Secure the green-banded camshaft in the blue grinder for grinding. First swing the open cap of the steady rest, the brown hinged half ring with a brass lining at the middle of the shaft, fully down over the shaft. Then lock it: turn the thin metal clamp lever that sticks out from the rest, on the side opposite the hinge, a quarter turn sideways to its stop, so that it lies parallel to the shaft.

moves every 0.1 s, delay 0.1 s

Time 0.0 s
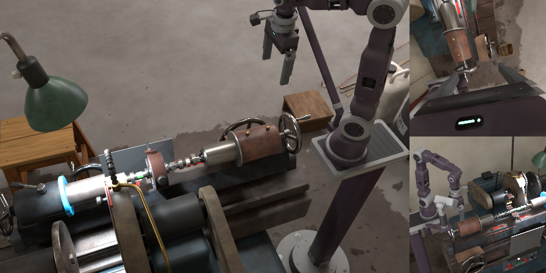C550 R556696484500600500467500594110e601616443

hold
R499500498
R497500496501500501500
R493501492502499501500
R490502488502498502495
R487503482503497502500
R485502478504497504492
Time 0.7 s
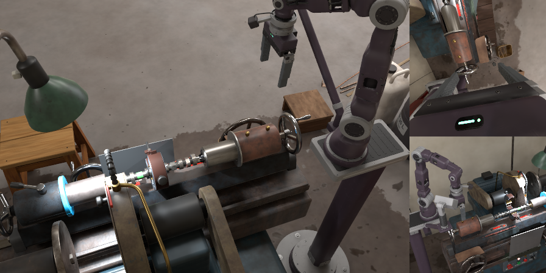C550 R553696481498600502465497594110e602616442

R480502474506496504500
R476502471506496505500
R473503468506495506497
R471505464506495507492
R469507460507494507500
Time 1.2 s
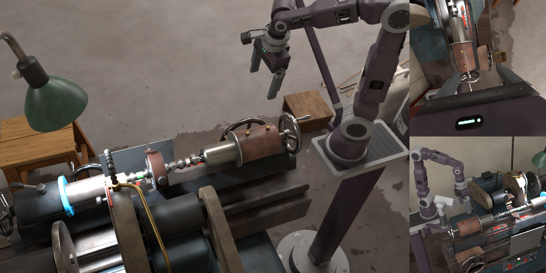C550 R543697468491599512460485590094e606615438

R467508458508494507496
R465508457509494507500
R463508458509493508495
R462508458509493508500
R462508459509493508495
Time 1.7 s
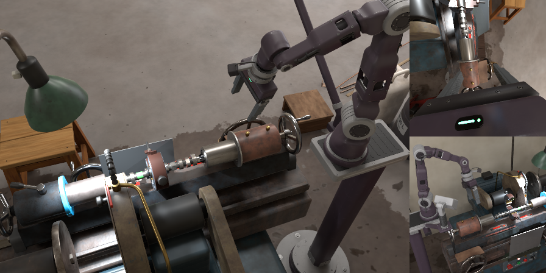C550 R529701451480595524455469584085e601616437

R463510459509493508500
R463512460509492509495
R463514462510492509500
R463514464510492509496
R465514466510493509500
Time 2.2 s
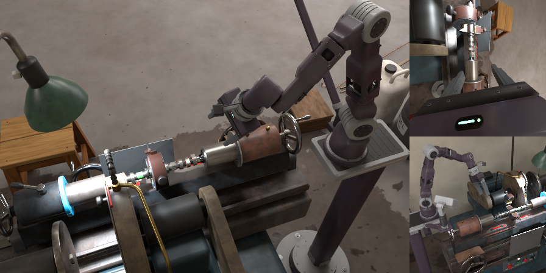C550 R510706430464586537451449570071e582620431

R467513469509493508495
R470513472509493508500
R471514473509493508497
R473514474509493508500
R473513476508494507497e473521480
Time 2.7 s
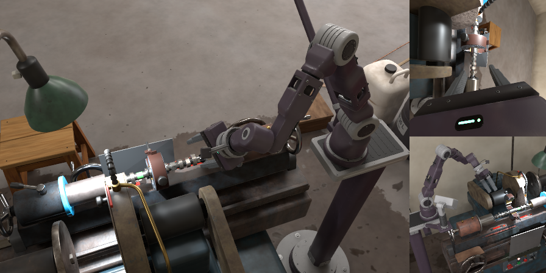C550 R496713416450574545451433556063e567628420

R475512478508494506500
R476512482507495506497
R479512485507495506500
R482512489506496505500
R485510490505496504500
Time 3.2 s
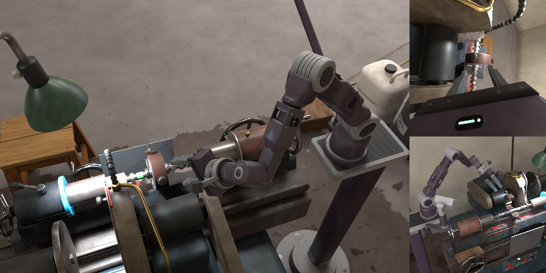C550 R485718406439563548454423543057e558638411

R487507491504497504500
R490504493503497503500
R493504496502498502497
R496503498501499501497
R498502499501499500497
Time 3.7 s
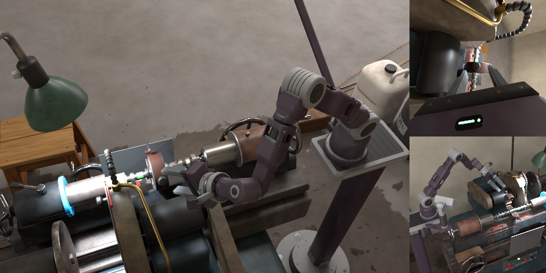C550 R480721403435558549456418537056e555642408

hold
R500499500500500500500
hold
hold
hold
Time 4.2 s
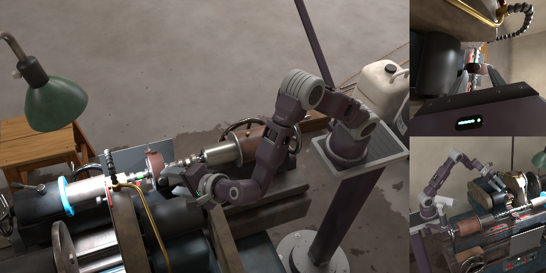C550 R480721403434557549456418537054e555642408

R499502501
R498503502500500500497
R496504504
R495504505
R493506505500500500495
R492507505500500500495
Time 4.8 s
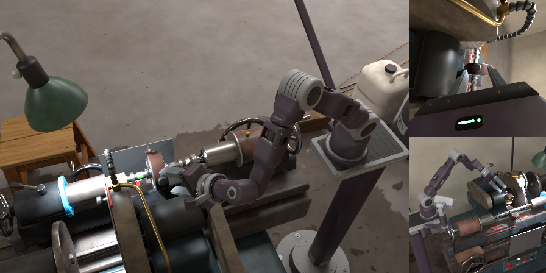C550 R479723404434557549456418537049e553644408

R491509505500500500496
R492509505500500500497
R492508505
R492506505
R493505504
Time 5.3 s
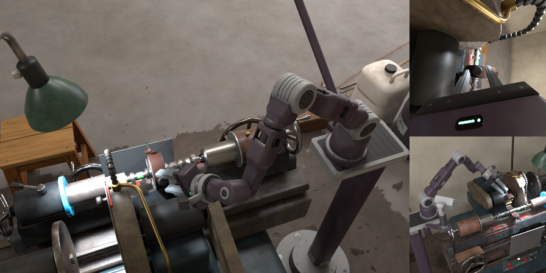C550 R475727406435557549456418537043e550647408

R496503503
hold
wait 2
R500500500500500500495
hold
hold
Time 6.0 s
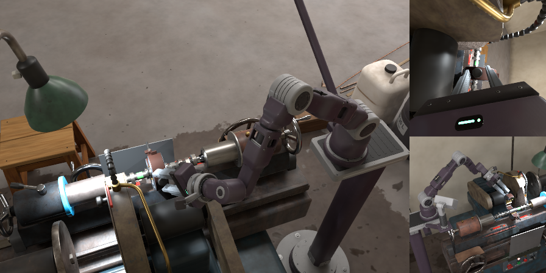C550 R473728407435557549456418537043e550647409

hold
R500500500500500500495
hold
R500500500500500500495
hold
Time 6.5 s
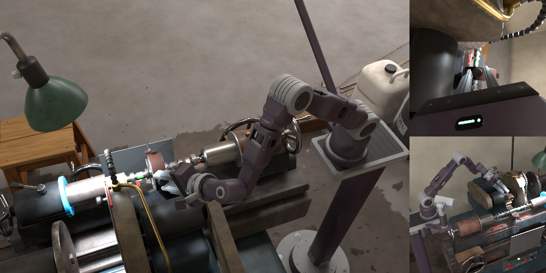C550 R473728407435557549456418537028e550647409

R500500500500500500495
hold
R500500500500500500495
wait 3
R499500500499500500500
R499500501
R498500502497500499500
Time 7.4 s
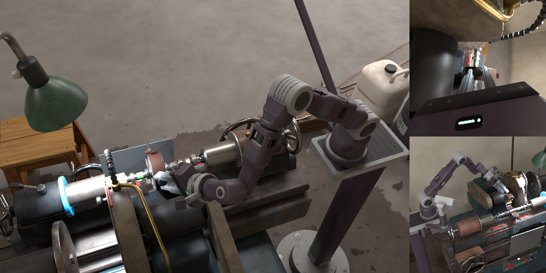C550 R473728407435557549456418537026e550647409

R498499502496500499500
R498499503495500499500
R497499504495500499500
R497498505493500498500
R496498506492500498500
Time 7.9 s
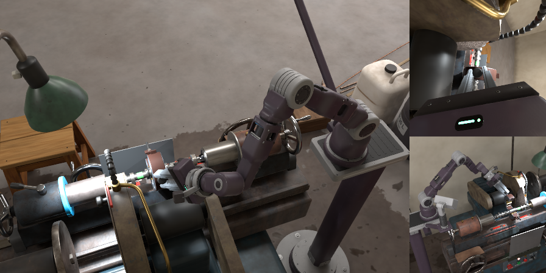C550 R473727409436563545454422542026e550644413

R496498507492500498500
R495498507492500498500
R495498508491500497500
R495497509490500497500
R494498509489500498500
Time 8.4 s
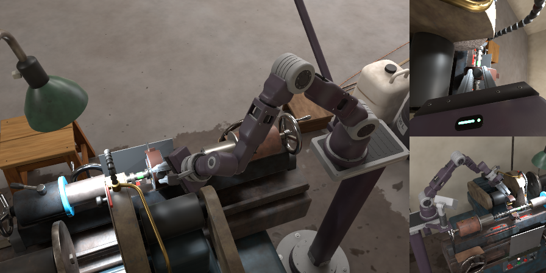C550 R472727412440571536450431552026e551641420

R494498510489500498500
R495498509489500497500
R495498509488500497500
R496499508488500497500
R496500509488500497500
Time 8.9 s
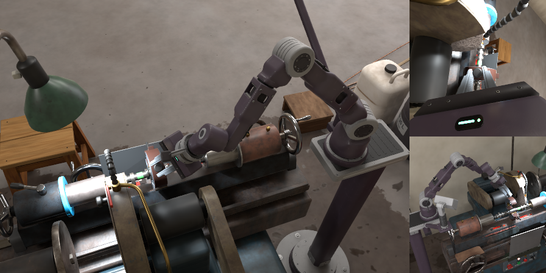C550 R470726417445581520446447565026e552637432

R497500509488500496500
R497500510488500496500
R496501510488500497500
R496502510488500497500
R495502509488500497500
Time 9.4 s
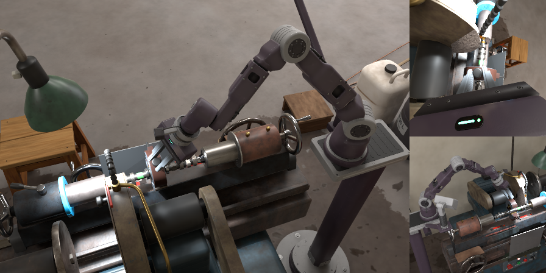C550 R468727421451587504442464573026e551638441

R495503508489501496500
R495503508489501497500
R495503507490501497500
R495503506490500498500
R496503505491500498500
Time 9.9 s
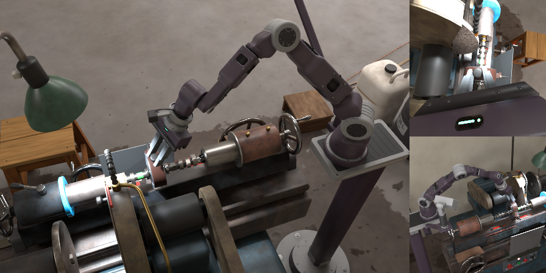C550 R467729426458589486441484579026e548643457

R496504505491500498500
R496504505492501498500
R496503505493501498500
R497502504494500499500
R497502503495500499500
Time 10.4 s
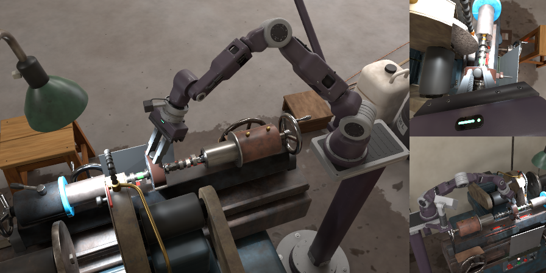C550 R466731428462589474440497580026e547649465

R497501503496500500500
hold
R498499501499501501500
hold
hold
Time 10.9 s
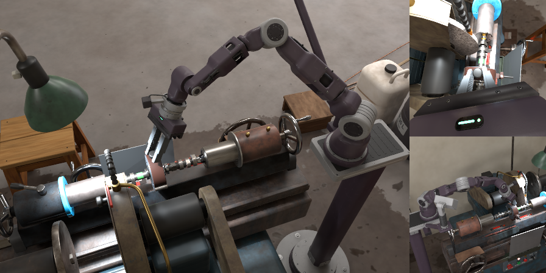C550 R465732430463587468440504580026e546652470

hold
R499499500499500500500
R499500501498500500500
R498500502498500500500
R498500502498501500500
R498500502497501499500
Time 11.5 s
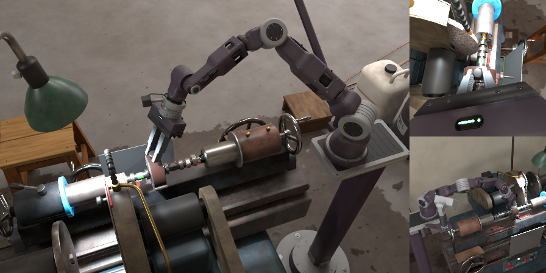C550 R465732430464587466440506580026e546654472

R497500502
R497500502497500500500e499508508
R497499501498500500500e499507507
R497499501498500500500
R497500501498501500500
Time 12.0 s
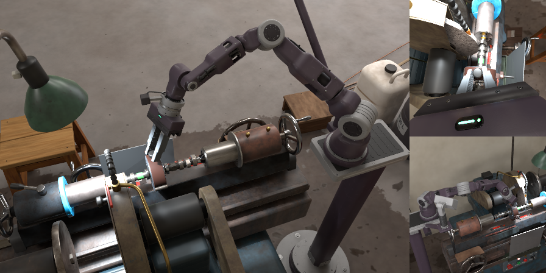C550 R465733431466586462440511579026e545657475

hold
R497501502498501500500
hold
R496502503498501500500
hold
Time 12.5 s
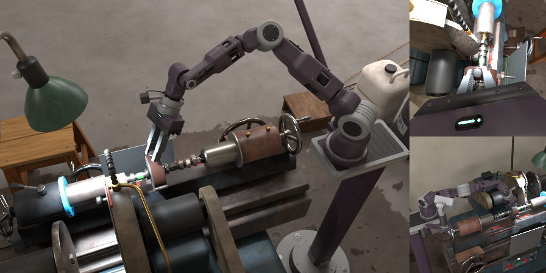C550 R465733431467585460440514579026e545659476

R500500500500500500500
R498500500
hold
hold
hold
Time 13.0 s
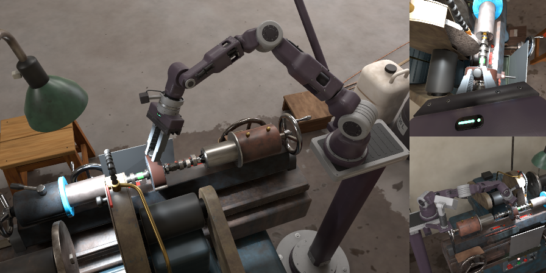C550 R465733431467585459440515579026e545659476

hold
R500500500500500500500
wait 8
R500500500500500500518
hold
hold
hold
hold
hold
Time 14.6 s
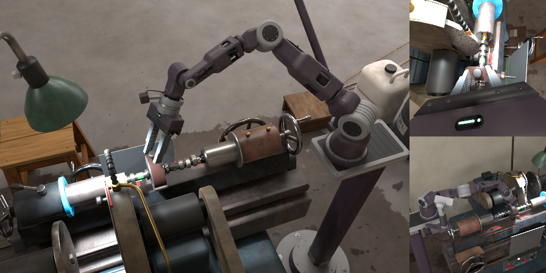C550 R465733431467585459440515579044e545659476

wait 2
R500499502
R499497503500501501500
R500494505
R502493505
R504491506
R505490506
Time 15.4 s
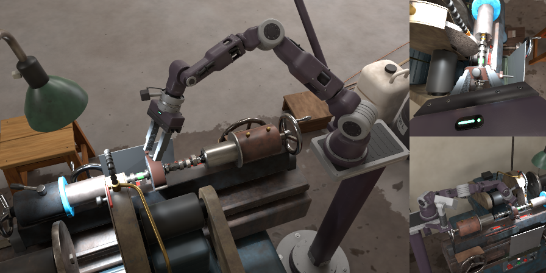C550 R465731432466585459441514579044e546657477

R504488509501501500500
R504487512501502500500e507487497
R503488514501503499500e507485494
R503489514501503499495e507486493
R502491515501503499500e506488493
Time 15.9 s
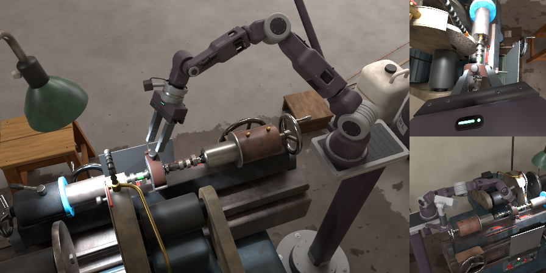C550 R467726437465585461443514581044e549653477

R502493516501504499500e505489493
R502496518502504499500e504491493
R501499518502505499500e503492494
R500502518502505499495e502496496
R499505518502505499500
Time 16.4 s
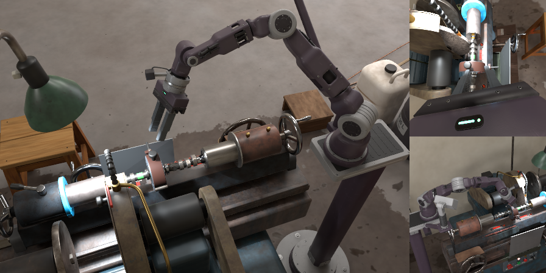C550 R468723445464587465449513585033e552648474

R498509518502505498495
R496513517502505498500
R495518515502505499495
R495521512502505499500
R496523510502505499495
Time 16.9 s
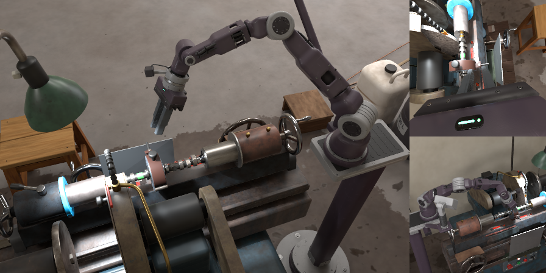C550 R466728452464588470455512589024e551650474

R496524509502504499500
R496525506502503500495
R496526504501503499500
R496525502501503500496
R496522502501502500500
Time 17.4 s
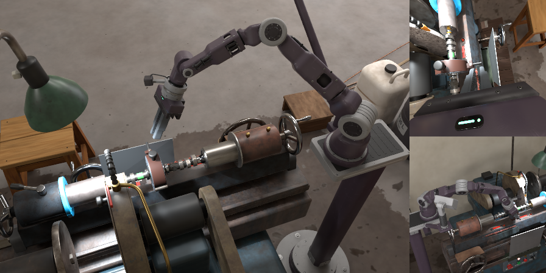C550 R464740456463589475461510592009e546655474

R497520500501501500497
R497517499
R497512500500501500497
R499509500
hold
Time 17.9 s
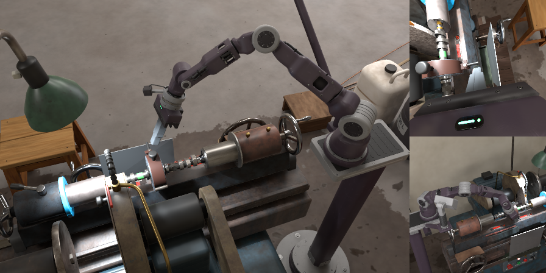C550 R463749456463590476463510592000e543659473

hold
hold
R499500500
R498500499
R496499498
R495499498
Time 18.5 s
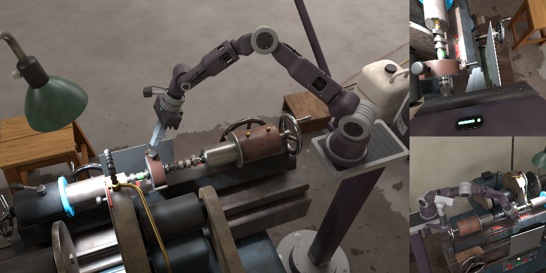C550 R463749456463590476463510592000e543659473

R494500499
R494501500
R494500501
R494500501
R493500501
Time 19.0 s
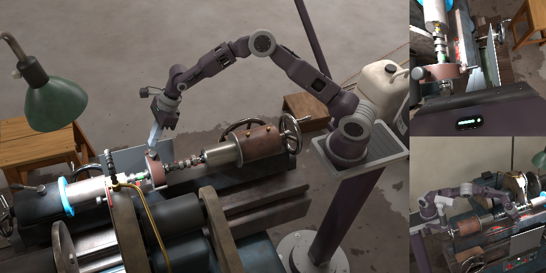C550 R460749456463590476463510592000e541662472

R492499501
R492499501
R491499501
R491499500
R492499499
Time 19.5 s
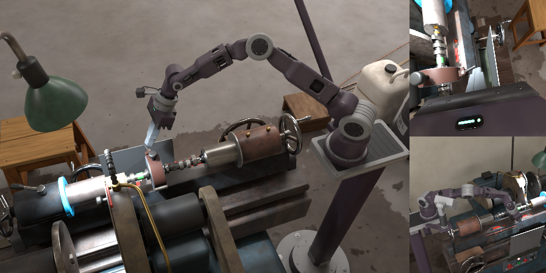C550 R457749456464590476463510592000e539665471

R493499498
R492499498
R492500497
R492500497
R493499496
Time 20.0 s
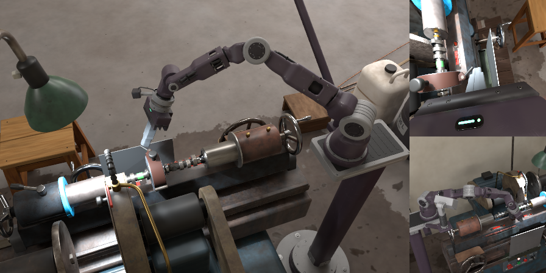C550 R455750455463590476463510592000e538666470

R493499495
R494499494
R494498494
R495498494
R495498494
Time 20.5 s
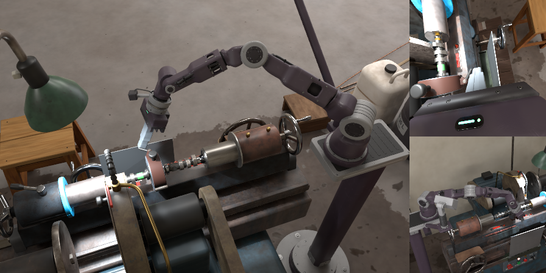C550 R452750453463590476463509592000e536668468

R496499494
R498499494
R498499494
hold
hold
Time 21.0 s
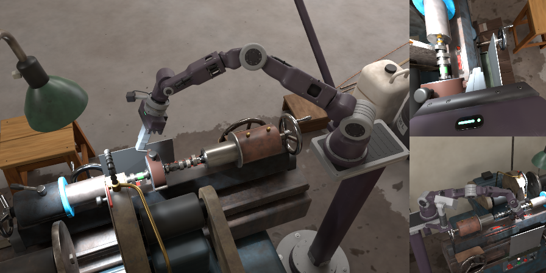C550 R451749451463590476463509593000e535668467

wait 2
R499500498
hold
R499500496
R499500495
R499500494
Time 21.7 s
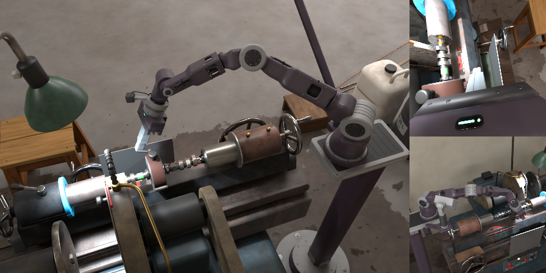C550 R451749450463590476463509593000e535668466

R500500495
R500500495
R501500496
R500500496
hold
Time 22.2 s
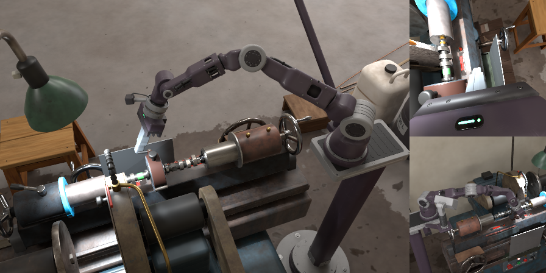C550 R451749449463590476463509593000e535668465

R500501497
R500501497
R500501496
hold
R501500497
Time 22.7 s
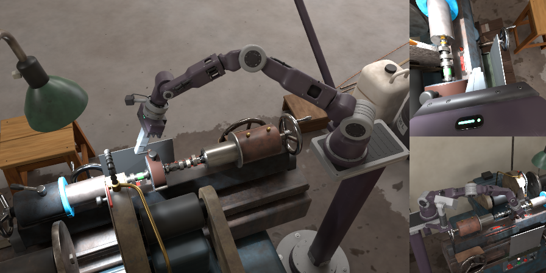C550 R451749448463590476463509593000e535668465

R501500497
R501500497
R501499497
hold
hold
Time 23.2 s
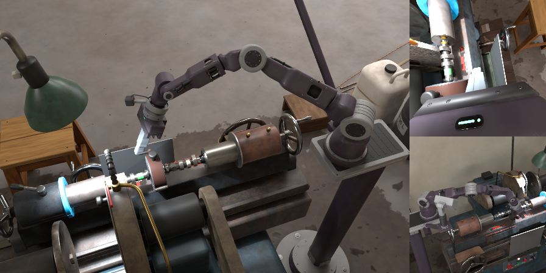C550 R451749448463590476463509593000e535668464

hold
R501499498
R501499497
hold
R501499497
hold
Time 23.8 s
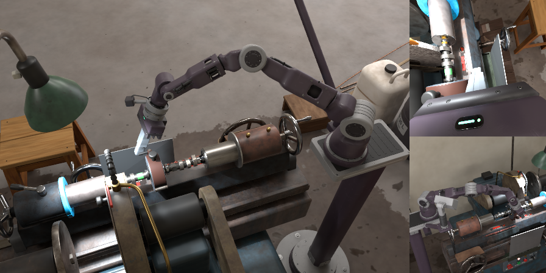C550 R451749447463590476463509593000e535667464

R501499497
hold
R501499496
hold
R501499495
R502499495
hold
R500500500500500500500
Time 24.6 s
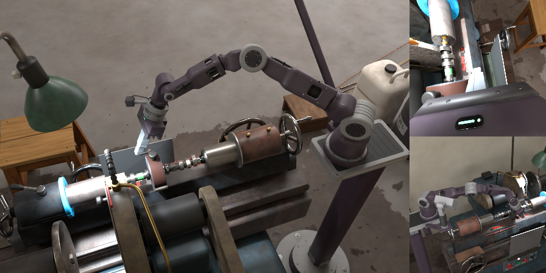C550 R451749447462590477464508593000e535667464

hold
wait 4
R500499499499499500500
hold
R500499501
R499498502
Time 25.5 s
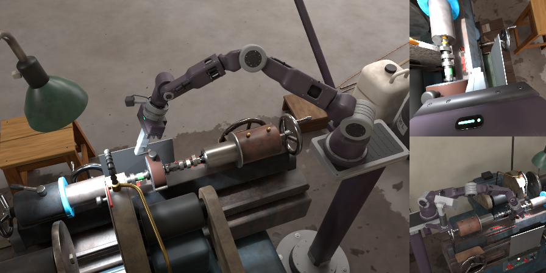C550 R451749447463590476463509592000e535667464

R499497504
R499496506
R500495507
R500491508500500499500
R502488509
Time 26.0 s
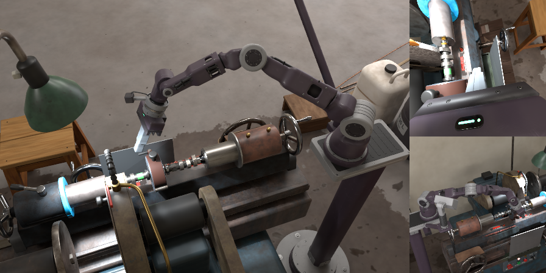C550 R451747450463590476463509592000e535667466

R503484509
R504482509
R506479509
R508476510499500500500
R511473509
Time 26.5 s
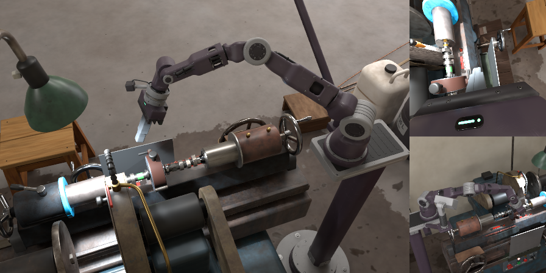C550 R453738454463590476463510592000e538663468

R513471508499499500528
R515472508
R518473508500499499540
R518474507500500499540
R518474506500500499540
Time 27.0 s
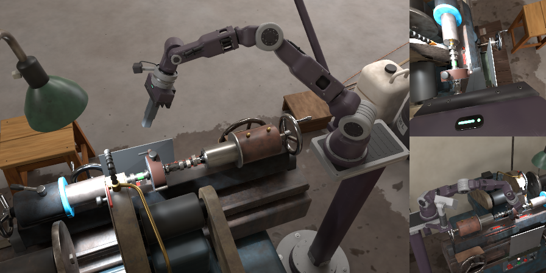C550 R459726458463590475462510592004e544655470

R517476505500500499540
R517478506500499499540
R515482505499499499540
R513487505499500500535
R510491503
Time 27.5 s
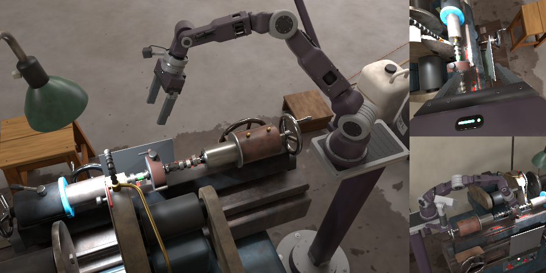C550 R467716460464590474462511592105e552646472

R507495503500500500500
R503497501e501497496
hold
hold
hold
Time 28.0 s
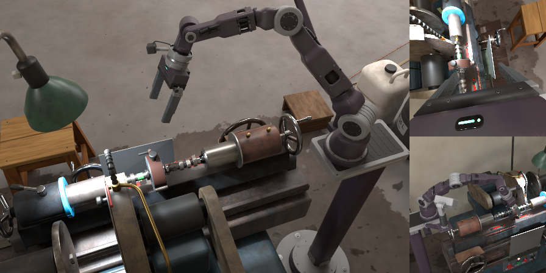C550 R469714461464590474462511592110e555644472

hold
hold
hold
hold
hold
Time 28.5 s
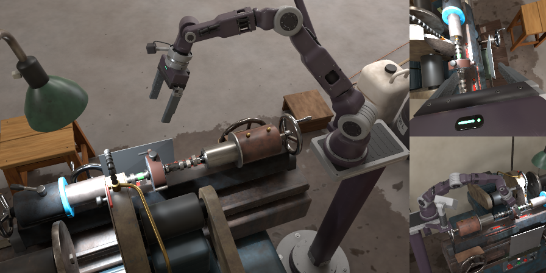C550 R469714461464590474462511592110e555644472

hold
hold
hold
hold
hold
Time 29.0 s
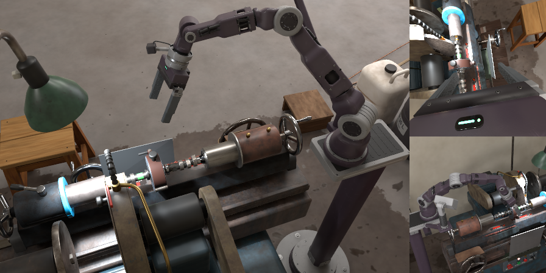C550 R469714461464590474462511592110e555644472

done
